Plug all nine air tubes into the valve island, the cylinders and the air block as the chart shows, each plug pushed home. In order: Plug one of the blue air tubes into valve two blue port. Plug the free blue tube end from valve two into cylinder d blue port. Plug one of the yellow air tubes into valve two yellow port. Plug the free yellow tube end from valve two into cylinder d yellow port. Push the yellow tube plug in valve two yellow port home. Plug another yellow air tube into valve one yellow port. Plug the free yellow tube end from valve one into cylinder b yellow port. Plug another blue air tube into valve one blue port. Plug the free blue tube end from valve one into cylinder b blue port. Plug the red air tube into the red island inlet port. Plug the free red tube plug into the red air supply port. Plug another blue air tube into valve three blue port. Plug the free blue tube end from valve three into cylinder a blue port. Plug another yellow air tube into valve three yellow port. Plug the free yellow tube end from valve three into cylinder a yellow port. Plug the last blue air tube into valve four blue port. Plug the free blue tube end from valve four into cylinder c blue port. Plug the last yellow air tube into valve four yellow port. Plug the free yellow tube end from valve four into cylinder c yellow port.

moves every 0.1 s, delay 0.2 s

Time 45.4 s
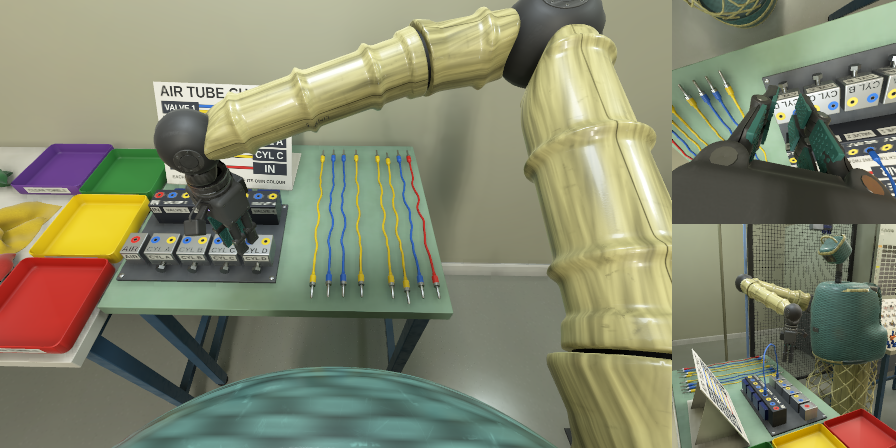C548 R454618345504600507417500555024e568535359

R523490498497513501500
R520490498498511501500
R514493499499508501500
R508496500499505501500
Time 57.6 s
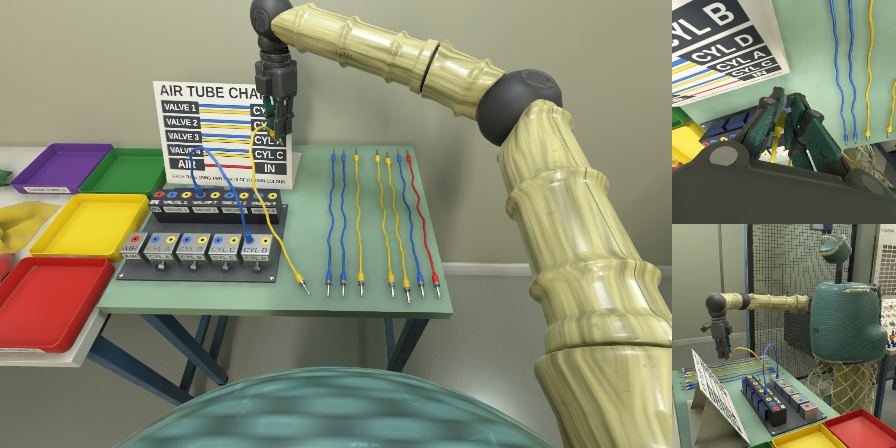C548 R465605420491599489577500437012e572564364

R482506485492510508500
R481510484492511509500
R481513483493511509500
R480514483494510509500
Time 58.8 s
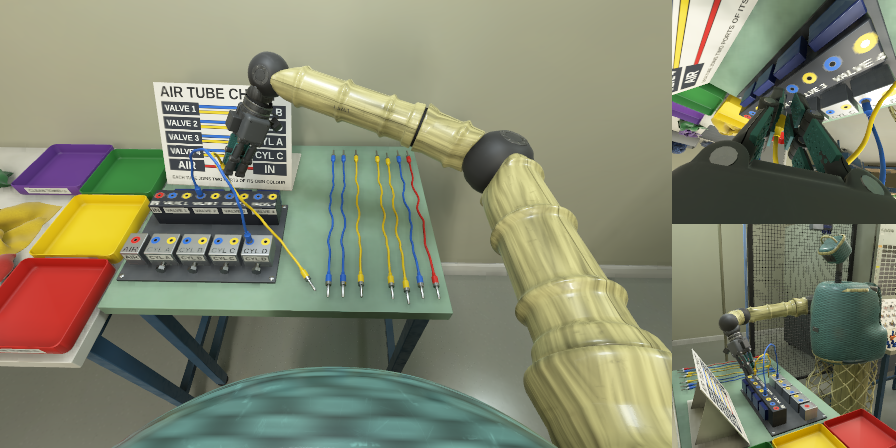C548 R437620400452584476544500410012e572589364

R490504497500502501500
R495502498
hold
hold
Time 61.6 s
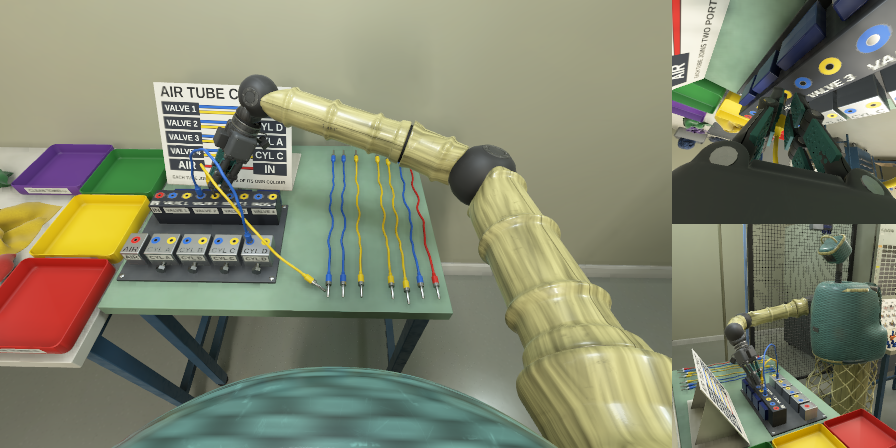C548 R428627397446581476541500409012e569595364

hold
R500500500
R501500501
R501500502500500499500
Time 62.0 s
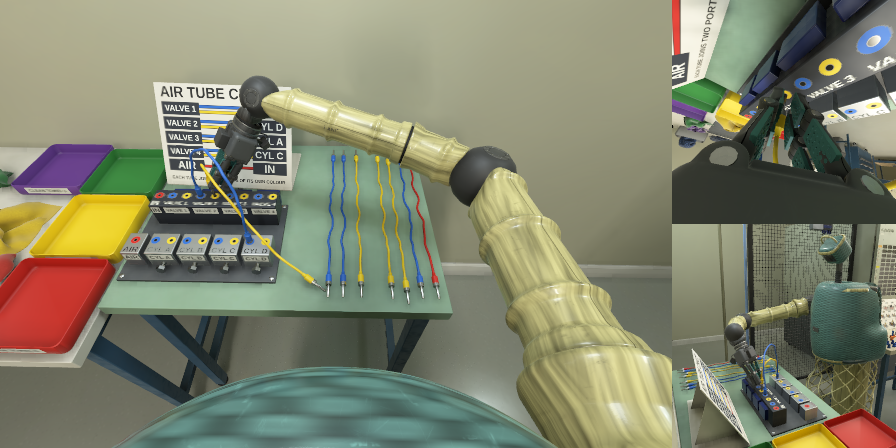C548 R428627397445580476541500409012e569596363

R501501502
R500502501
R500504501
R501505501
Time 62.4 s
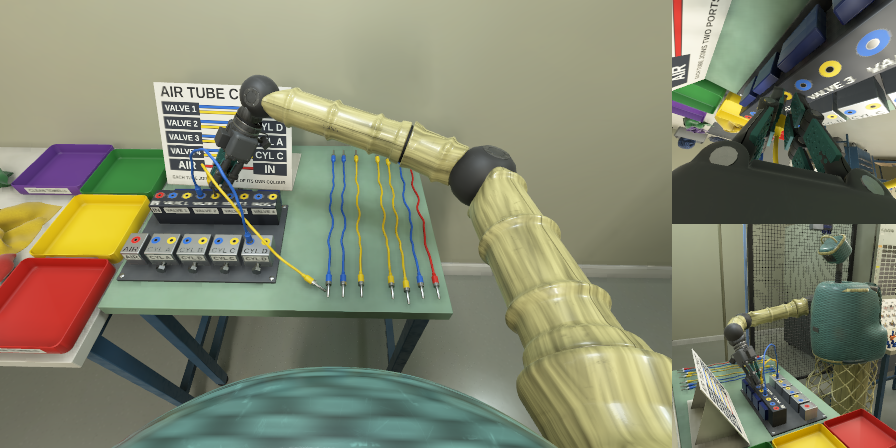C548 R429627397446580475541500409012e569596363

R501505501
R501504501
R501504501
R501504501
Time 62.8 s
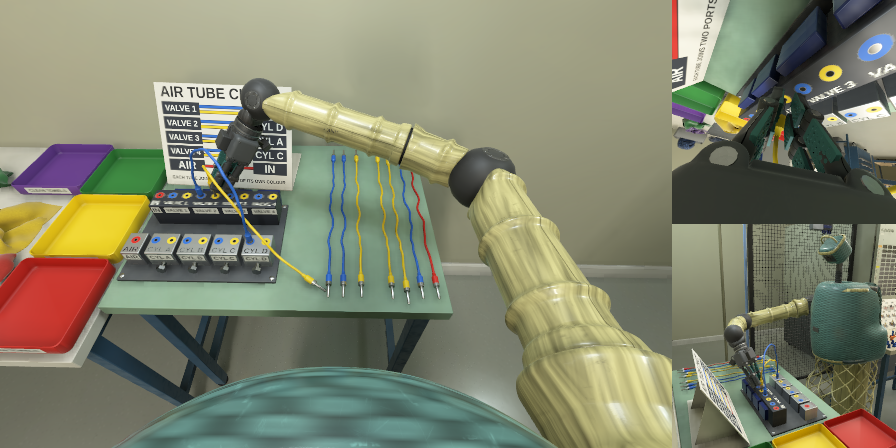C548 R429629397446580475541500409012e569597363

R501504501
R500500500500500500500
hold
R500499501501500499500
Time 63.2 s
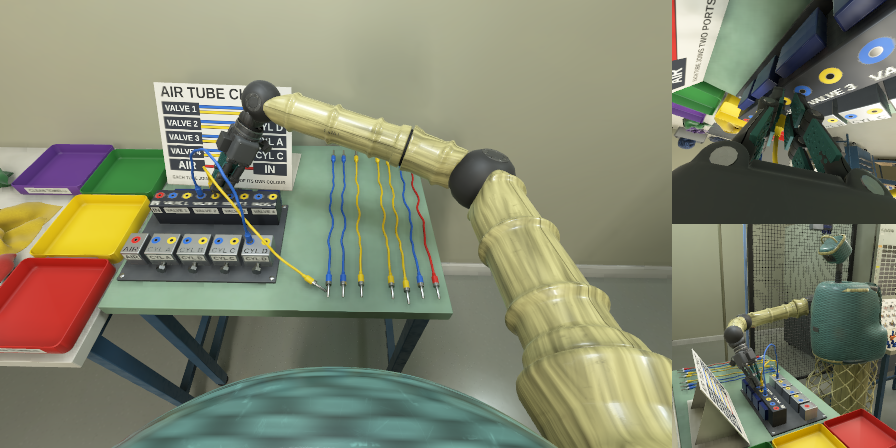C548 R429630397445580475541500409012e570597363

hold
hold
R501500501
R501500501500500500514
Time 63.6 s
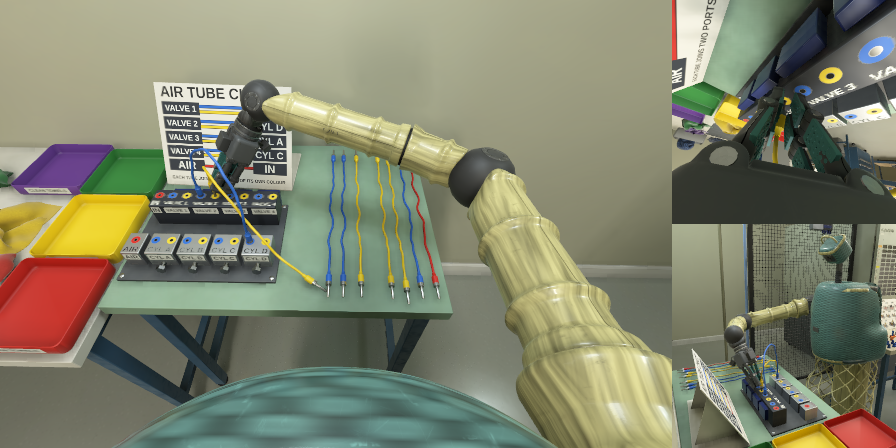C548 R429630397446581475541500409012e569597363

R501500501502500498505
R500499500503500495500
R499498498503500493500
R499497499504500490500
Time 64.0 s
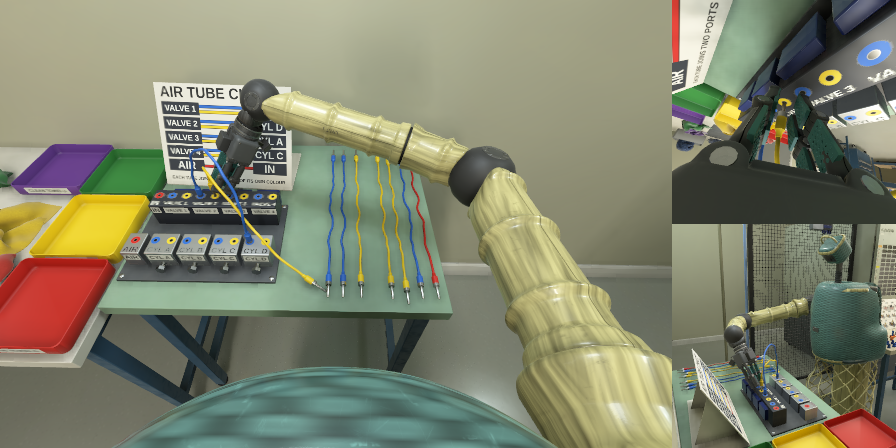C548 R429630397448582477541500409018e569596363

R499497500505500489500
R499497499505501489500
R499497498505500489500
R499497499506500489500
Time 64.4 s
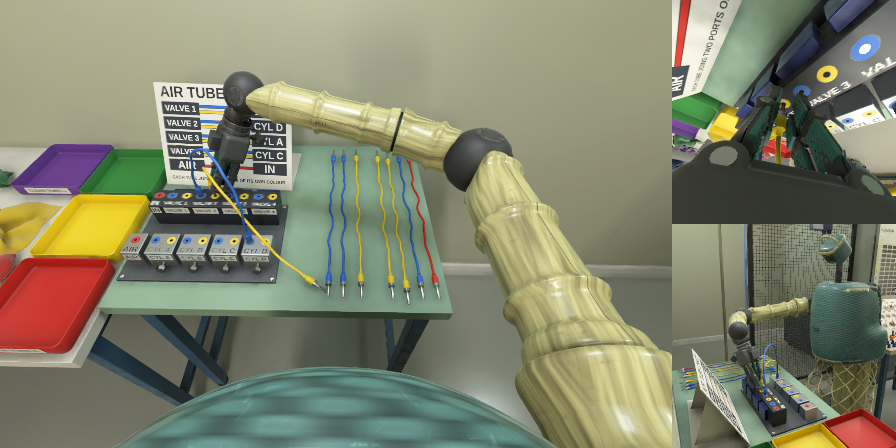C548 R429629397460590482541500409017e565588365

R498498499505500489500
R498498499505500489500
R499497500504500490500
R499497499503500493500
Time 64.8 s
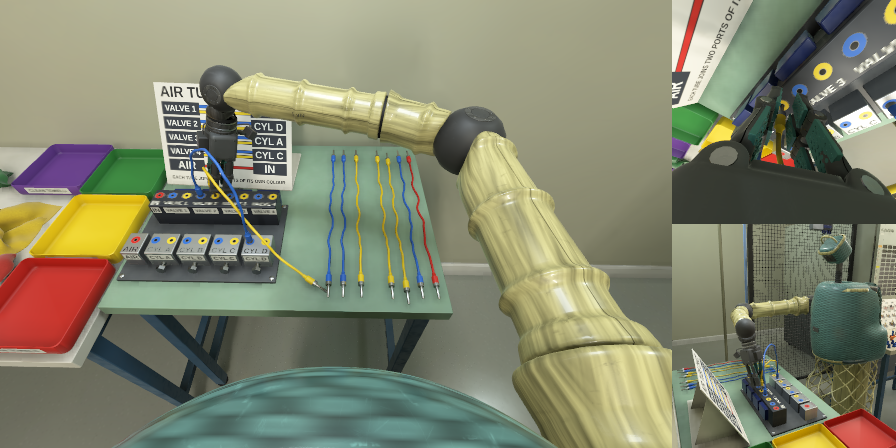C548 R428628397475596489541500409017e558578366

R500499500502500496500
hold
hold
R500499499500500500482
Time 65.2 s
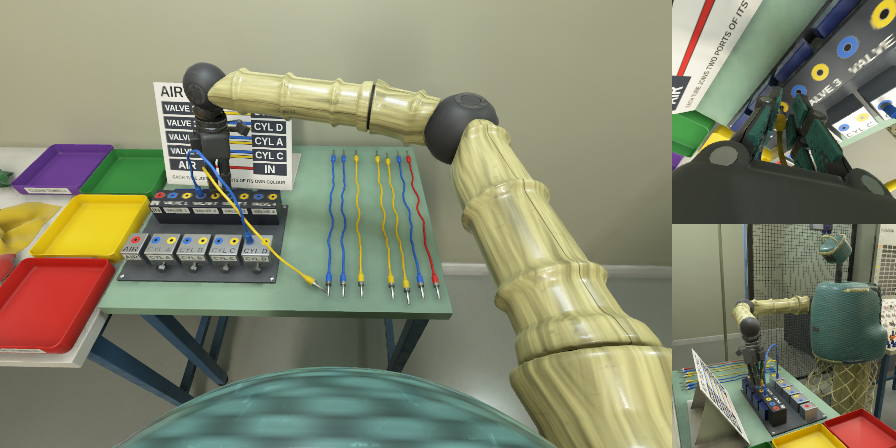C548 R428627397484598493541500409017e553572366

hold
hold
hold
hold
hold
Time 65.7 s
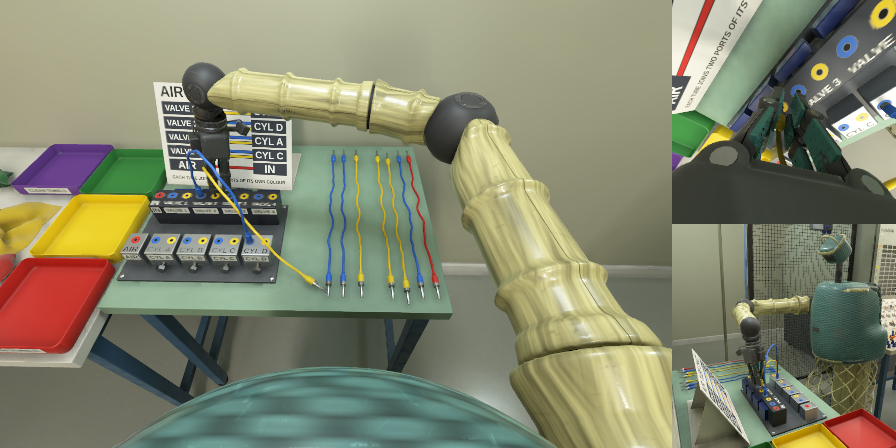C548 R428627396484598493541500409012e552572366

hold
R499501500
R499502500
R499504500
R499506500
R499507500
R498507500
R498507500
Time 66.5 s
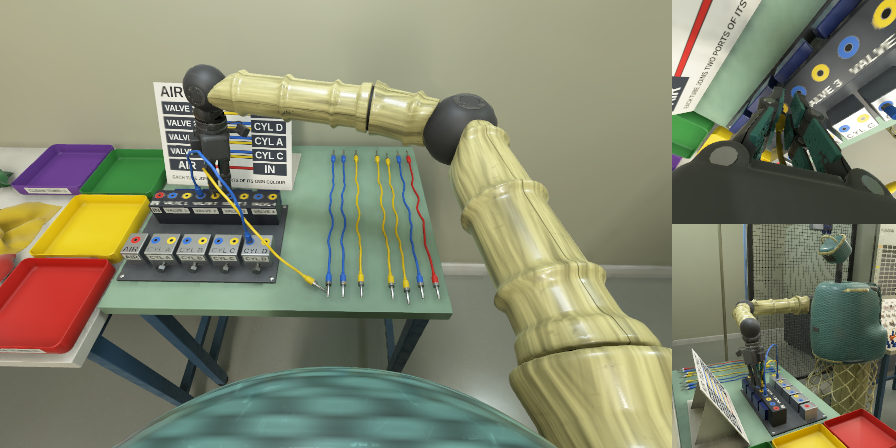C548 R428628397484598493541500409012e552573366

R499508500
R499510500
R499511500
R499512500e498508500
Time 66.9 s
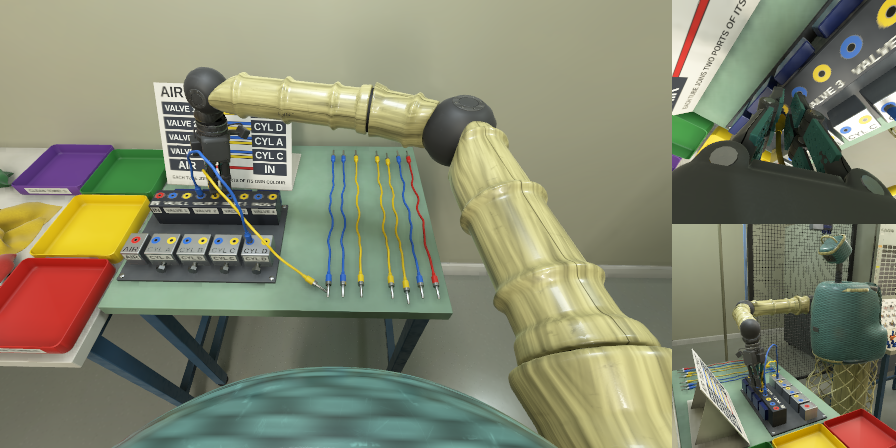C548 R428629397483598493541500409012e552573366

R499510500
R499509500
hold
hold
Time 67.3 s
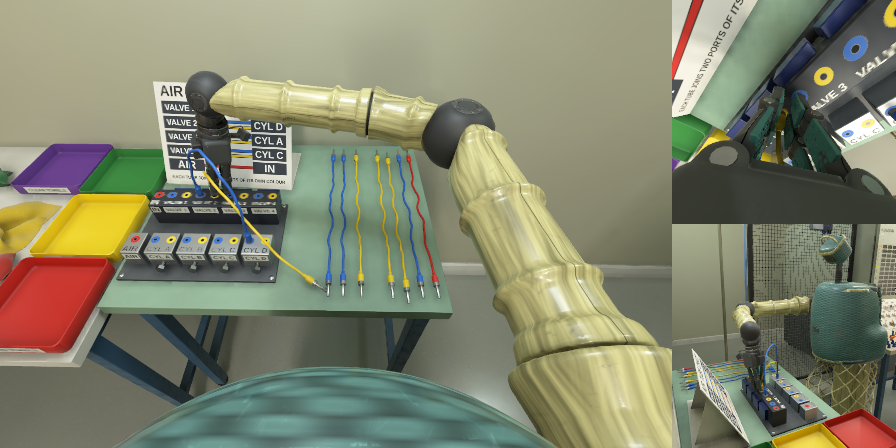C548 R428631397483598493541500409012e552575366

R499506500500500499500
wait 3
R499504500
R499503501
R500501501
R500499500
R500498500
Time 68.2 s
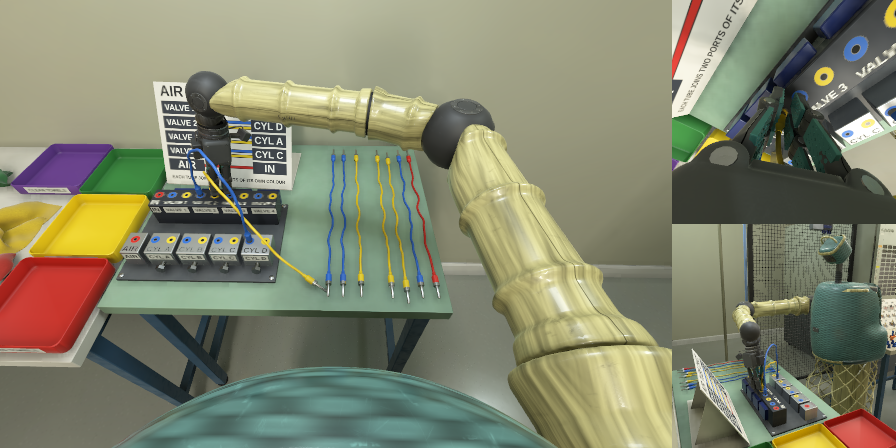C548 R428631397484598492541500409012e552575366

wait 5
R500497500
hold
hold
hold
hold
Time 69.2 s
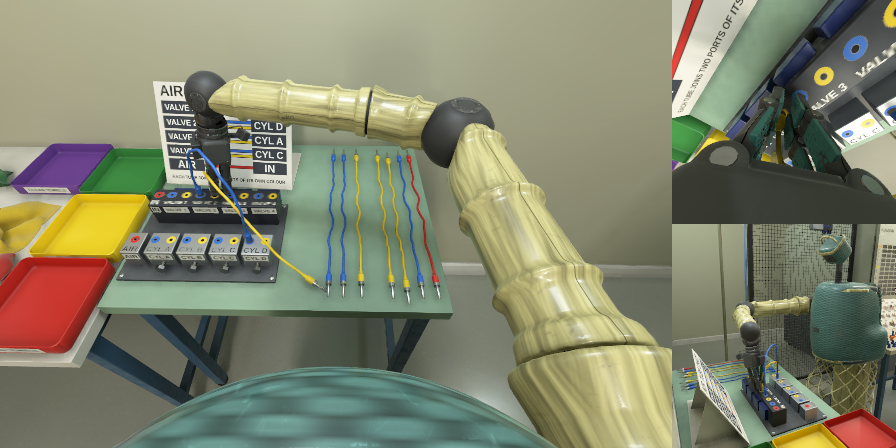C548 R428631396485599493541500409012e552574366

hold
R501493501500500500514
R504488502500500500512
R508480504
R513472506501500499500
R522465509502500498500
R529465510502498497500
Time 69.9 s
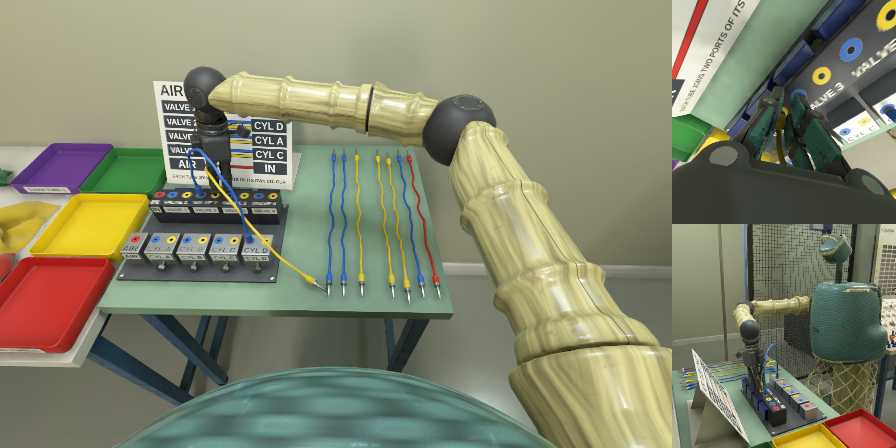C549 R429629397485599492541499409013e553573365

R531475508502492497500e520487499
R529485507502486497500
R525490507501483497500
R520491505501482497500
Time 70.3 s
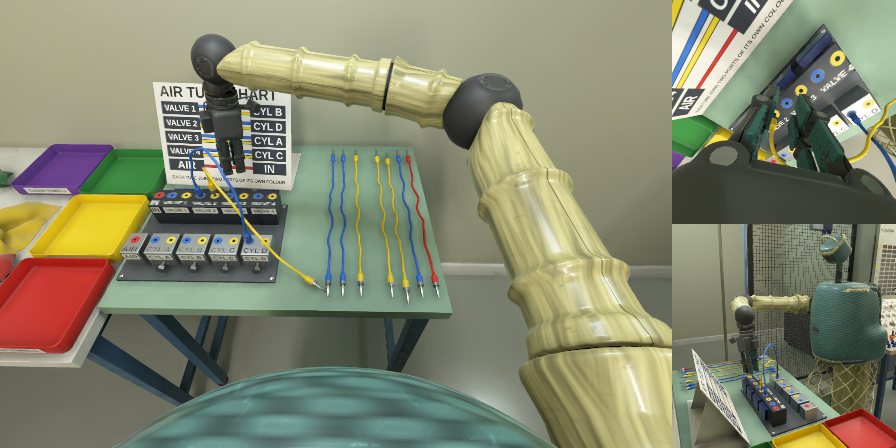C548 R439615401489599495546501411024e559564366

R515493505501481497500
R512494504501481498500
R511495504501482499500
R512495503501482499500
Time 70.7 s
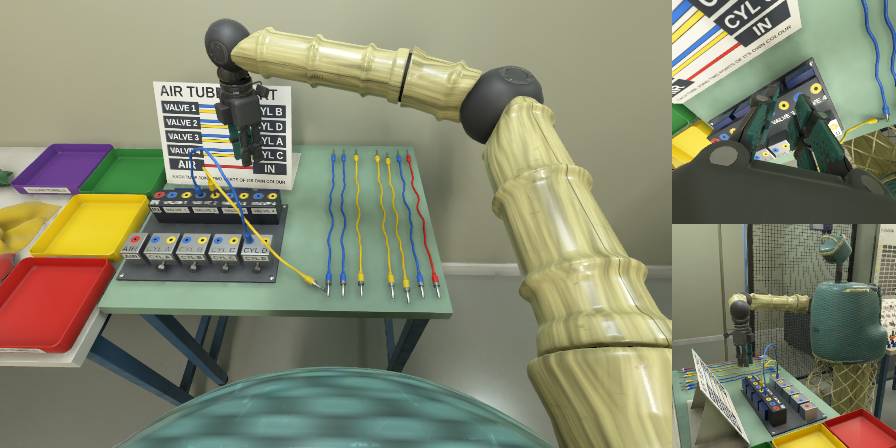C548 R449611404494600495568500427024e565561365

R511496503502482499500
R509497502502482499500e505501500
R509498502501482499500
R509498502501482499500
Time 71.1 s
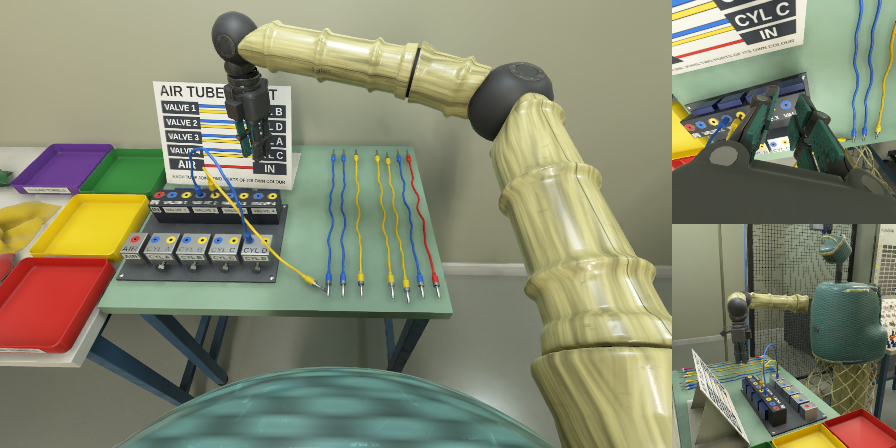C548 R454609405497600496586501449024e568560364

R508497501502482499500
R507497500502482499500
R507498500501482500500
R508499500501482500500
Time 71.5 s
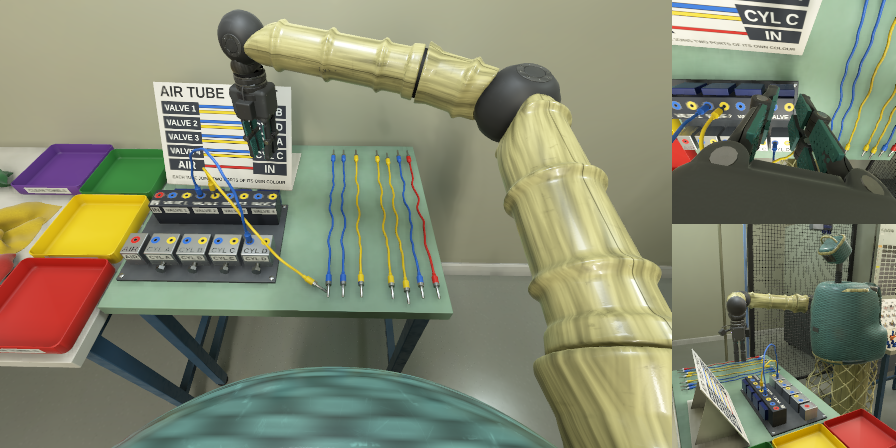C548 R458609406499600498597500474024e570560364

R508499500502482500500
R507499499502482500500
R506500497502482500500e509504499
R506501496502482500500
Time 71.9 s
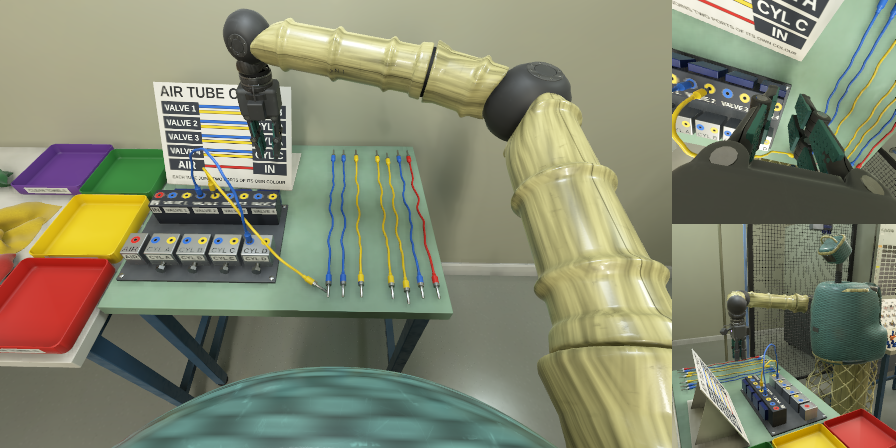C548 R461608406500600500600500502024e574560364

R507501495502482500500
R507500494502482500500
R506500492501482501500
R507500492501483501500
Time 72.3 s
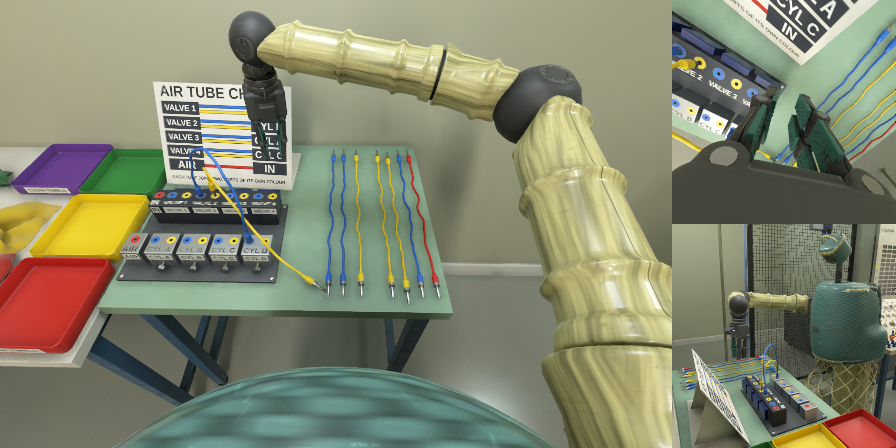C548 R464608404499600503596500529024e578560363

R508501491501482501500
R507501490501482501500e513506498
R507502490501482501500
R506502489501482501500
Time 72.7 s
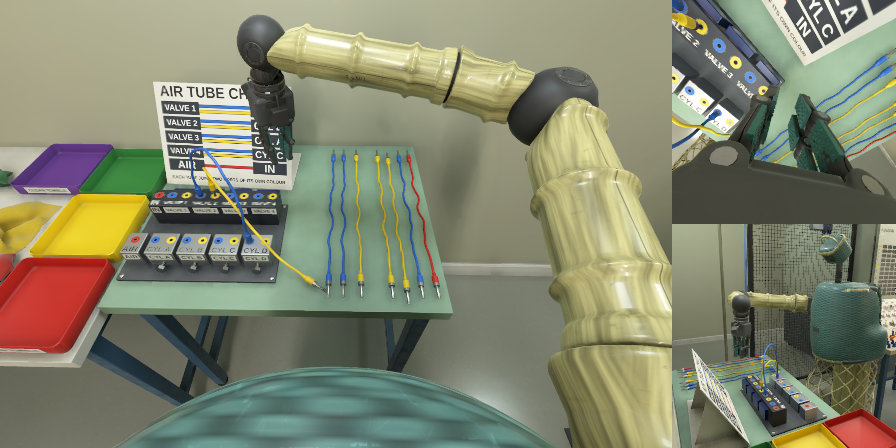C548 R467608401497600505584500554024e583561362

R506501488501482501500
R506500487501482501500
R506500487501482501500
R506501487500482501500e512507497
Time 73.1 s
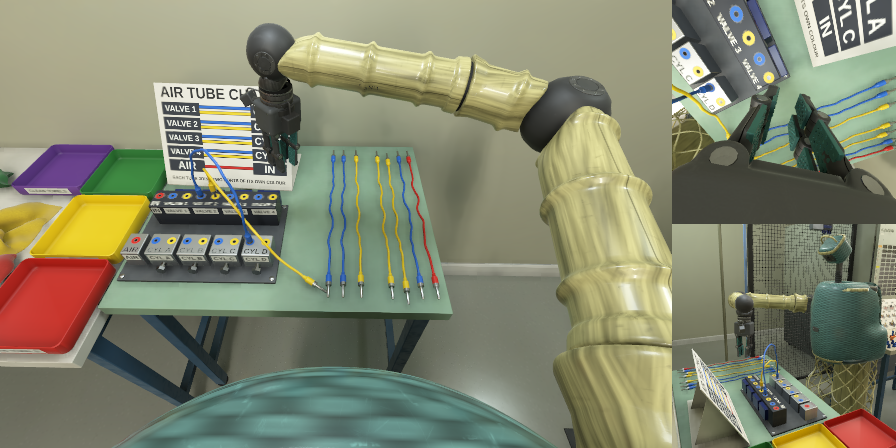C548 R470610396494600505566500575024e589564361

R506501486500482501500
R506501486500482501500
R505500486500482501500
R506500486500482502500
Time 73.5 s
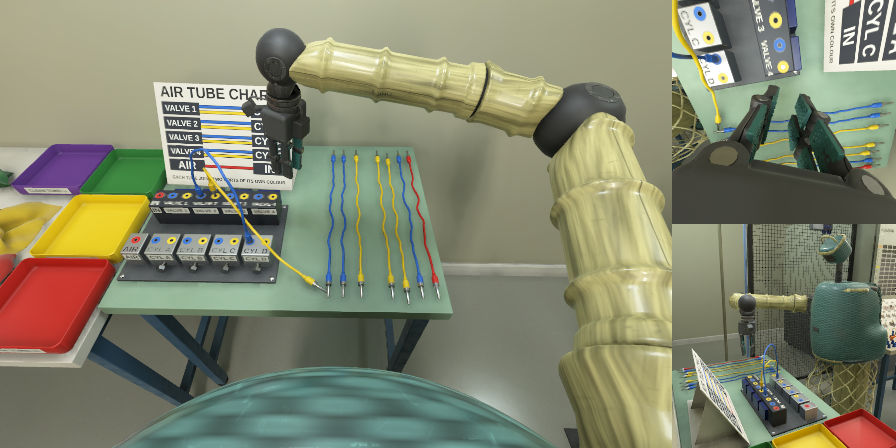C548 R473610390490599505543500590024e595566360

R506501486500482502500e513509496
R507502486500482502500
R506502486500482502500
R505501485500482502500
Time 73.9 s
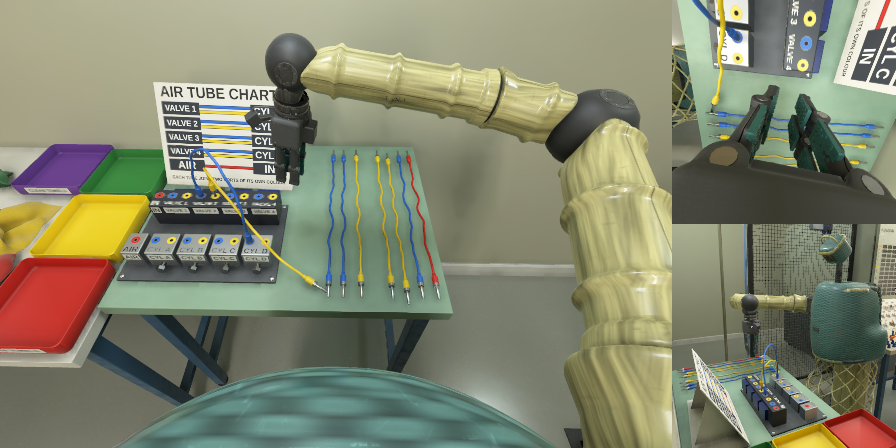C548 R475610384487599502516500599024e600567358

R505502485499482501500
R505502485499482502500e508509497
R505502486499482502500
R505502486499482502500
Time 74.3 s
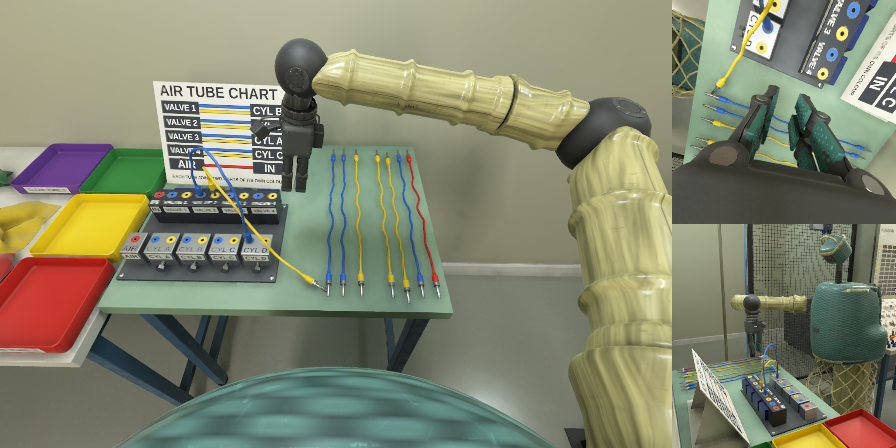C548 R478610378484599498489500599024e604570356

R503502486499482502500
R502503487499482502500
R503503488499482502500
R504502488498482502500
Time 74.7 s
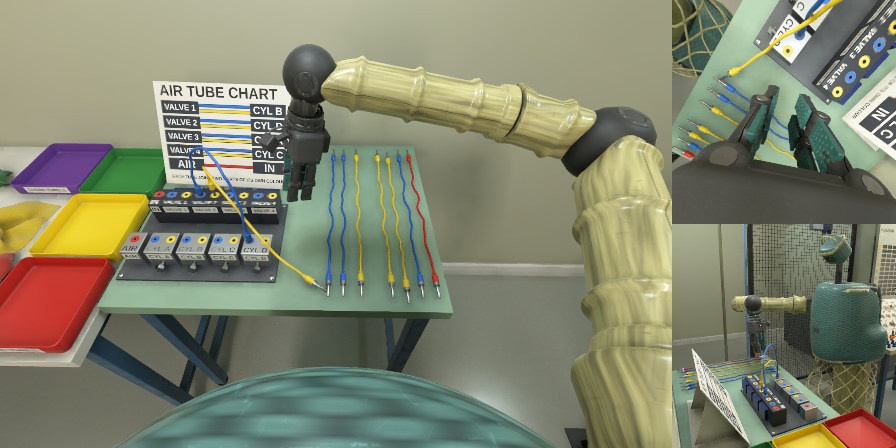C548 R480611372482598493462500592024e608573355

R503501488498482502500e502511499
R503502487498482502500
R504504487497482502500
R504505487497482503500
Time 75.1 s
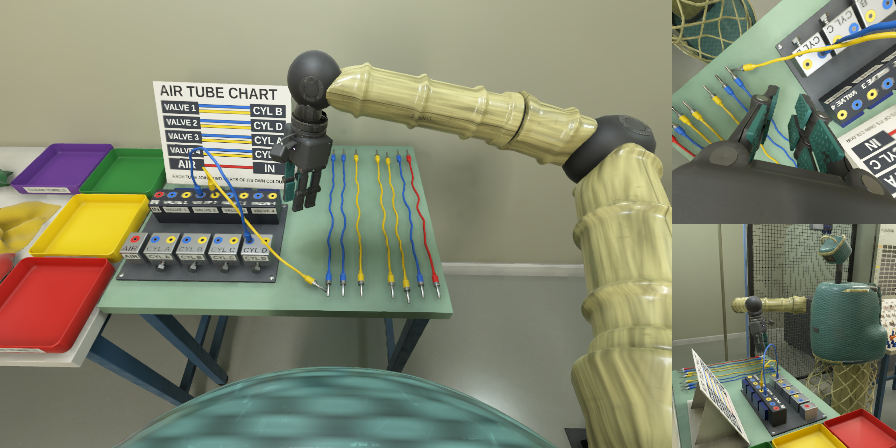C548 R482613366482597486438500579024e609577355

R504505488497482503500e500512499
R503505489497482502500
R502505490497482501500
R502506490496483501500
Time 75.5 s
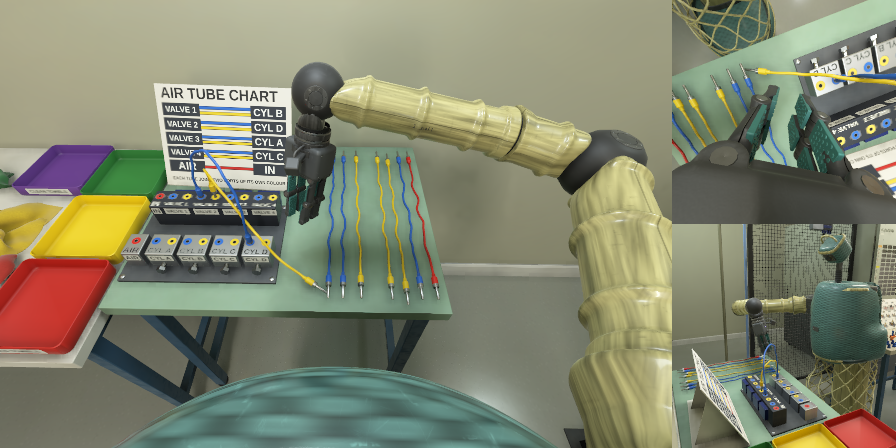C548 R484615361483596477419500559024e610582354

R504506489496483501500e496512501
R504506489496482501500
R504507490495482501500
R503507490495482501500
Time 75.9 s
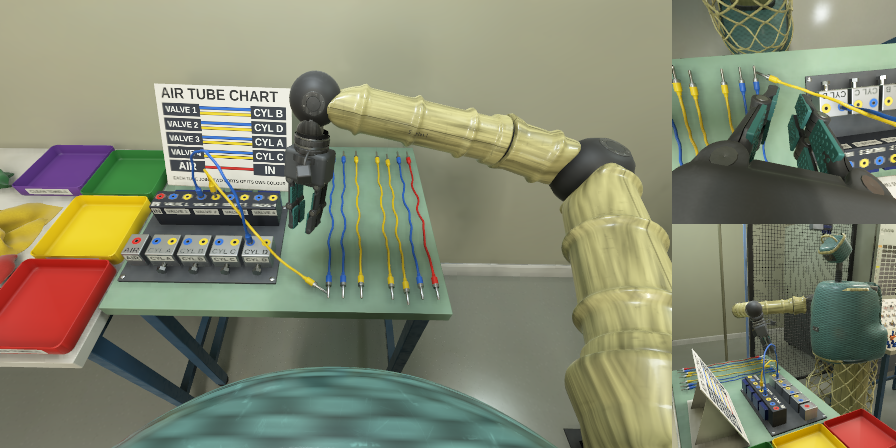C548 R485618356488594468406500535024e608586354

R503508490496482500500e494498503
R503508489495483500500e494486504
R502507490495483500500e492481505
R503507491495482500500e491481505
